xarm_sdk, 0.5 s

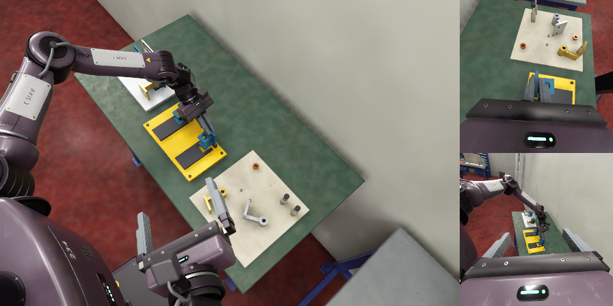R 319 -18 1462, 31 88 -36, 93 -20 30, 110. L 573 281 1017, 11 -65 -75, -99 -16 0, 8. Camera 289 -165 1929, 28 33 -90, 81 -59 4
right.set_servo_cartesian([318.8, -18.4, 1461.6, 140.5, -62.0, 113.6])
right.set_gripper_position(850)
left.set_servo_cartesian([572.8, 280.9, 1016.6, -179.9, -41.2, -80.9])
left.set_gripper_position(58)

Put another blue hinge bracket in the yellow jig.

right.set_servo_cartesian([319.3, -18.5, 1461.5, 140.4, -62.0, 113.8])
left.set_servo_cartesian([571.6, 292.9, 995.8, -180.0, -41.2, -86.1])
left.set_gripper_position(0)
